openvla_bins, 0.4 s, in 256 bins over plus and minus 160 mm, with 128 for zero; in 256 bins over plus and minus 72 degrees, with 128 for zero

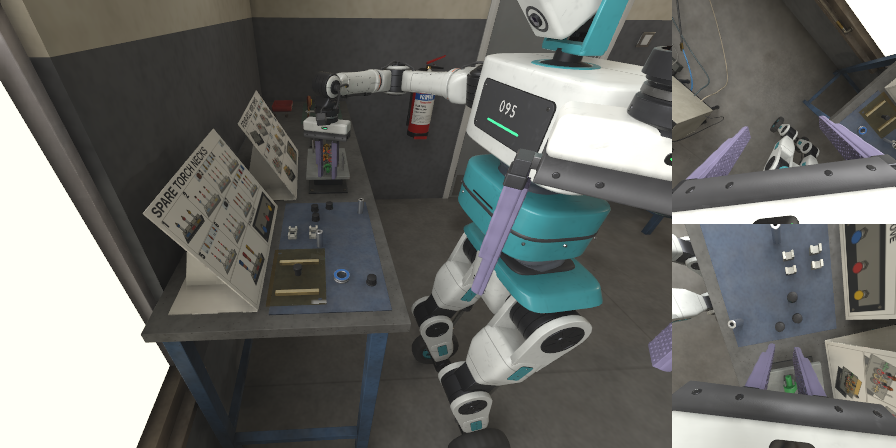R -27 -160 954, -1 81 59, -96 -18 23, 34. L 204 77 270, -1 81 59, -84 -33 44, 128. Base. Camera 542, 1 -81 -59

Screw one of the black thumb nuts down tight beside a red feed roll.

131 144 118 128 109 114 61 128 128 128 128 128 128 255 128 128 128
